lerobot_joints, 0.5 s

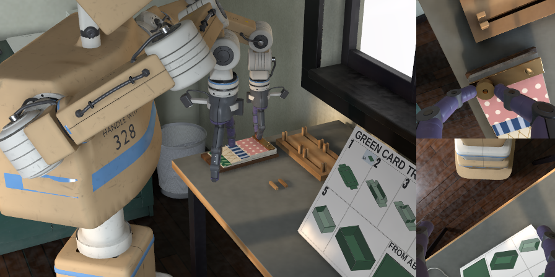R joints 122 -12 -88 90 -84 30 105, 283 22 313, 0 0 -100, 0 100 0, 126, tips 0 -74 146, 0 74 147. L joints 42 85 -65 73 -66 4 -171, 235 647 52, 0 0 -100, 37 -93 0, 20, tips 0 18 146, 0 -18 146. Torso joints 515. Base. Camera 588 -1194 1015, -24 85 -46, 97 26 -2
{"right_j1.pos": 122.3, "right_j2.pos": -12.4, "right_j3.pos": -88.4, "right_j4.pos": 90.1, "right_j5.pos": -84.0, "right_j6.pos": 30.5, "right_j7.pos": 104.6, "right_grip.pos": 100, "right_thumb_x.pos": 0.0, "right_thumb_y.pos": -74.4, "right_thumb_z.pos": 146.1, "right_index_x.pos": 0.0, "right_index_y.pos": 73.6, "right_index_z.pos": 146.7, "left_j1.pos": 42.0, "left_j2.pos": 85.5, "left_j3.pos": -65.1, "left_j4.pos": 73.0, "left_j5.pos": -66.1, "left_j6.pos": 3.5, "left_j7.pos": -170.6, "left_grip.pos": 16, "left_thumb_x.pos": 0.0, "left_thumb_y.pos": 18.1, "left_thumb_z.pos": 145.8, "left_index_x.pos": 0.0, "left_index_y.pos": -18.4, "left_index_z.pos": 146.2, "t1.pos": 514.9, "forward.pos": 0.0, "left.pos": 0.0, "turn_left.pos": 0.0}

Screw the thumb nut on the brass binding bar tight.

{"right_j1.pos": 122.4, "right_j2.pos": -12.4, "right_j3.pos": -88.4, "right_j4.pos": 90.1, "right_j5.pos": -84.0, "right_j6.pos": 30.5, "right_j7.pos": 104.5, "right_grip.pos": 100, "right_thumb_x.pos": 0.0, "right_thumb_y.pos": -74.4, "right_thumb_z.pos": 146.1, "right_index_x.pos": 0.0, "right_index_y.pos": 73.6, "right_index_z.pos": 146.8, "left_j1.pos": 40.2, "left_j2.pos": 85.6, "left_j3.pos": -62.8, "left_j4.pos": 73.2, "left_j5.pos": -66.4, "left_j6.pos": 3.2, "left_j7.pos": -139.9, "left_grip.pos": 27, "left_thumb_x.pos": 0.0, "left_thumb_y.pos": 26.1, "left_thumb_z.pos": 146.1, "left_index_x.pos": 0.0, "left_index_y.pos": -24.7, "left_index_z.pos": 146.5, "t1.pos": 514.9, "forward.pos": 0.1, "left.pos": 0.0, "turn_left.pos": 0.0}
